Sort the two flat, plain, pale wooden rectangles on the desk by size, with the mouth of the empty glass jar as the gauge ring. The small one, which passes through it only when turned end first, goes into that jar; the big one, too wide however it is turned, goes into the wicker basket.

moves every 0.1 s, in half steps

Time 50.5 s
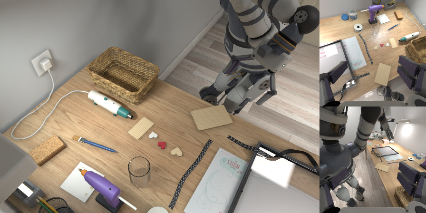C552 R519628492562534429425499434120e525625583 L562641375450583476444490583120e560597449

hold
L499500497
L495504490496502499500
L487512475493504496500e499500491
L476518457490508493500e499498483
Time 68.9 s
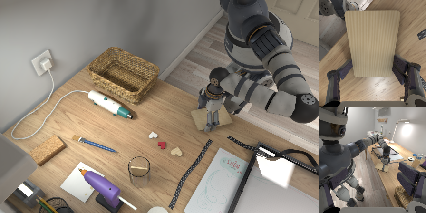C552 R519628492562534429425499434120e525625583 L550716402493600498527500404099e610653367

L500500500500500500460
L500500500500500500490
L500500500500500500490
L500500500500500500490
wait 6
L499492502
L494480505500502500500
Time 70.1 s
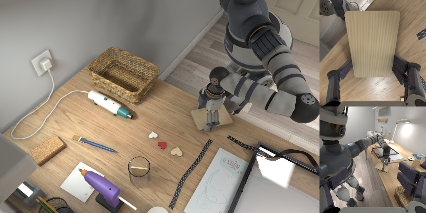C552 R519628492562534429425499434120e525625583 L550715403493600498527500404099e610652367

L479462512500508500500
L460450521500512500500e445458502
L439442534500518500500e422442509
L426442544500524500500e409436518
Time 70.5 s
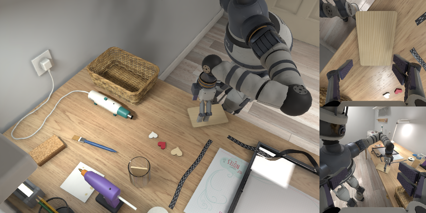C552 R519628492562534429425499434120e525625583 L541704408494600498517499401100e600644367

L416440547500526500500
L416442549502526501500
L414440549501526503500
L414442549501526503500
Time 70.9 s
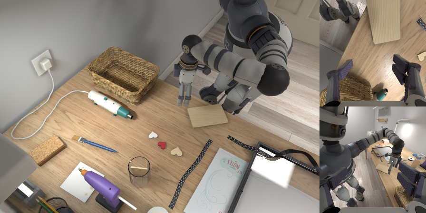C552 R519628492562534429425499434120e525625583 L523692418494600499498499400100e581631374

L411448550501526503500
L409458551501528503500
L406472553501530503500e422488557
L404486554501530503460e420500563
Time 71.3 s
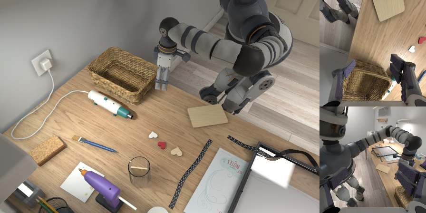C552 R519628492562534429425499434120e525625583 L505684429495600501478500402089e564625386

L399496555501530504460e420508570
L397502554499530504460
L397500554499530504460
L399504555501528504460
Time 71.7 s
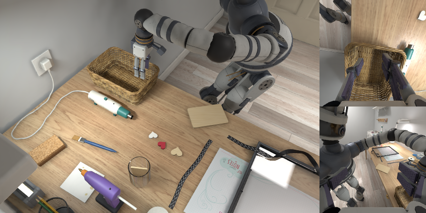C552 R519628492562534429425499434120e525625583 L484684440495600502458500409049e547627403

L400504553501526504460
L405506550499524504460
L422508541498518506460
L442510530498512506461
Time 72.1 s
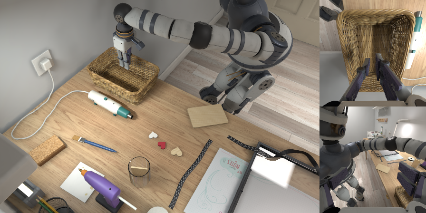C552 R519628492562534429425499434120e525625583 L467685451495600504445501417009e535634428

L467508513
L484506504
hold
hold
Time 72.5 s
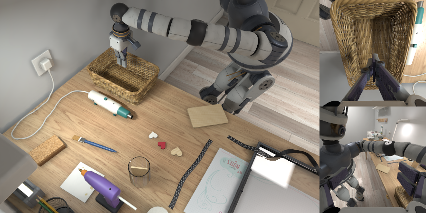C552 R519628492562534429425499434120e525625583 L465686452494600503443500418000e534638437

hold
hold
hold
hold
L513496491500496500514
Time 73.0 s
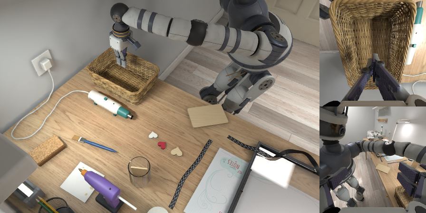C552 R519628492562534429425499434120e525625583 L465686452494600503444499417000e534637437

L531492482501492498516
L558486470501486498500e532464389
Re500500500 L579482460501480498529e545460380
L594480452501478496500
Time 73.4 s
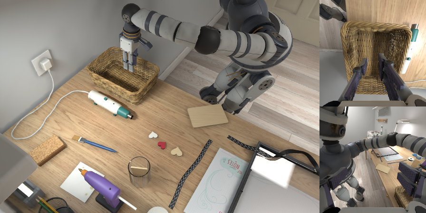C552 R519628492562534429425499434120e525625583 L477683445493600502453498412029e539630417

L602482448502476494515
L604486448502474494500
L604490446502474494516e573484412
L605494444500474492500e575494419
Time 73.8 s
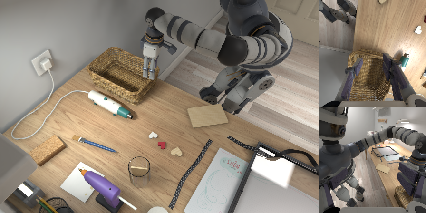C552 R519628492562534429425499434120e525625583 L498680435494600502470500405056e554624396

L603498446500474492516
L604502446500472492500
L604504446500472494516
L604506446500474494500
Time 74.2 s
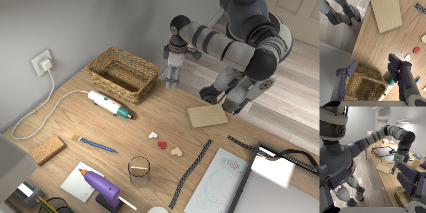C552 R519628492562534429425499434120e525625583 L519681424496600501488501401083e571624382

L604506446500474494516e588530445
L604508448500474494500e591540450
L604508448498474493515e587556456
L599514449498476493500e585566463
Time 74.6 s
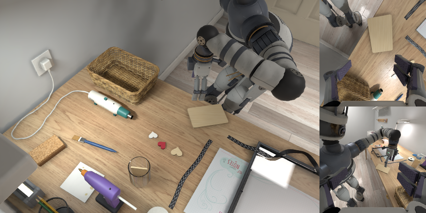C552 R519628492562534429425499434120e525625583 L540682413497600501506501400108e591632371

L590522452498478493507e580568472
L572544464500482494500
L548560475499488496500
L525566487
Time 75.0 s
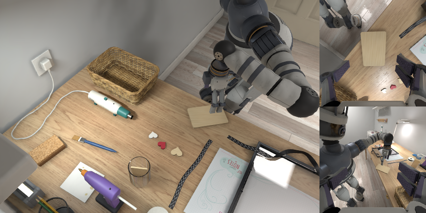C552 R519628492562534429425499434120e525625583 L553692407499600501517501402113e606646367

L510558495499498497500
L503536499499498497500
L500516500
hold
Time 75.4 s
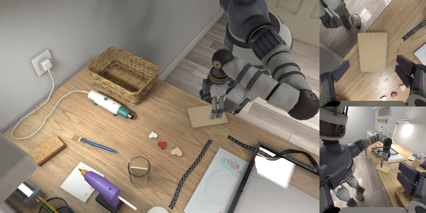C552 R519628492562534429425499434120e525625583 L553698406500600500518500402113e607649367

hold
hold
L500514500
L499532502
L499554502
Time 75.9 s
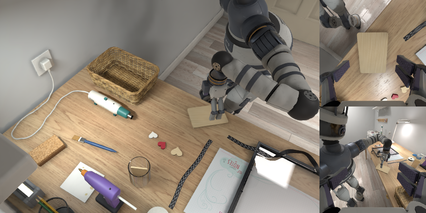C552 R519628492562534429425499434120e525625583 L553702406500600500518500402113e607649367

L499564502
L500560500
L500550500
L500532500499498502500
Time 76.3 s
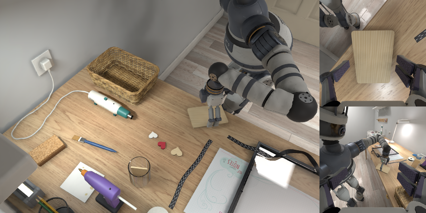C552 R519628492562534429425499434120e525625583 L553714406501600500518500402113e607651366

L500518500
L500506500
hold
hold
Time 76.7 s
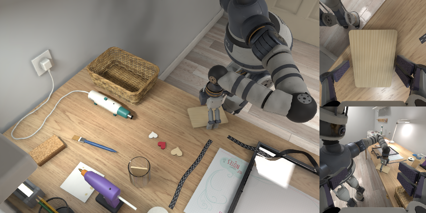C552 R519628492562534429425499434120e525625583 L553716406500600500519500402113e607652366

L500500500500500500460
L500500500500500500460
L500500500500500500460
L500500500500500500460
L500500500500500500460
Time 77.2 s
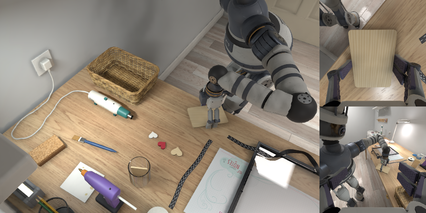C552 R519628492562534429425499434120e525625583 L553716407500600500519500402099e607652366

L500500500500500500490
L500500500500500500490
L500500500500500500490
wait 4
L497492501
L495480503500502500500
L481464509500506500500
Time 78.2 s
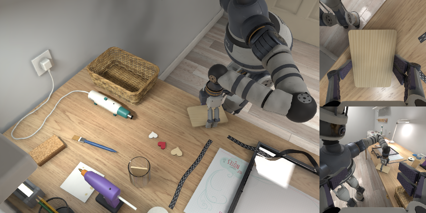C552 R519628492562534429425499434120e525625583 L553714407500600500519500402099e606651366

L465450519500510500500
L443442529500516500500
L426440536502522501500
L419442540502524501500
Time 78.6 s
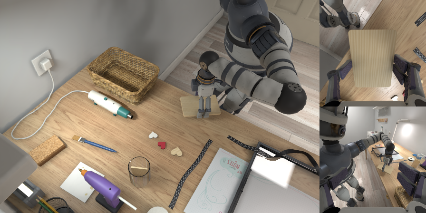C552 R519628492562534429425499434120e525625583 L542703412500600500508500400099e593641368

L416442541502524501500e412450534
L416440541499524502500e417456539
L416442543501524503500e421460545
L416448543501524503500e424466550
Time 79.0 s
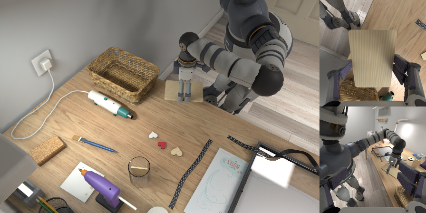C552 R519628492562534429425499434120e525625583 L525691421501600500491500400099e575631377

L414456542501524503500e427472553
L409472545499526502500e425482559
L404484546499526504500e424492564
L402496547501528504500
